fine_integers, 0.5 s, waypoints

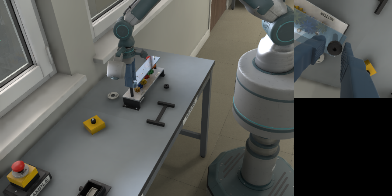R 468 432 132, -4 8 -100, -50 86 9, 34. Base. Camera -342 1108 858, 57 -55 -61, -73 -68 -8
46817,43245,13210,8079,-30171,-1328,3370,0,0,0

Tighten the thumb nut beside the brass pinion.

46005,41698,13237,23158,-20247,-806,3370,2,-1,0
